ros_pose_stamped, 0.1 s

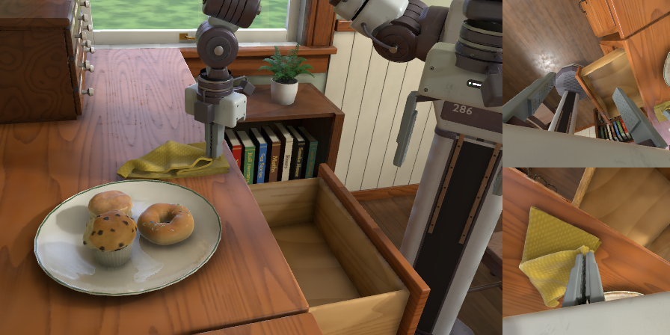R 389 -460 930, 0 0 -100, 3 100 0, 3. L 513 -47 1108, 0 0 -100, 0 -100 0, 104. Camera 1045 -46 1369, -77 -39 -51, -48 87 6
right_pose: {position: {x: 0.3893, y: -0.4595, z: 0.9295}, orientation: {x: -0.017, y: -1.000, z: -0.002, w: 0.001}}
right_gripper: {position: 0.0030}
left_pose: {position: {x: 0.5132, y: -0.0471, z: 1.1077}, orientation: {x: -1.000, y: 0.000, z: 0.001, w: 0.001}}
left_gripper: {position: 0.1040}

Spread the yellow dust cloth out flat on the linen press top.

right_pose: {position: {x: 0.3883, y: -0.4861, z: 0.9452}, orientation: {x: -0.017, y: -1.000, z: -0.001, w: 0.000}}
right_gripper: {position: 0.0000}
left_pose: {position: {x: 0.5133, y: -0.0471, z: 1.1076}, orientation: {x: -1.000, y: 0.000, z: 0.000, w: 0.000}}
